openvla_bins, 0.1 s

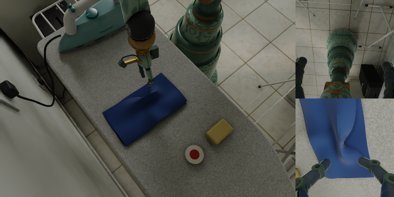R -4 -54 633, 8 65 76, -43 -66 61, 31, tips 0 -21 96, 0 21 96. L 465 -251 514, -1 35 94, -77 59 -23, 83, tips 0 50 96, 0 -49 97. Camera 1533, 1 -35 -94

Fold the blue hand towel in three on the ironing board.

129 127 133 118 134 128 68 128 132 127 128 123 127 128 128 128 128 128 128 255 128 128 128 128 128 128
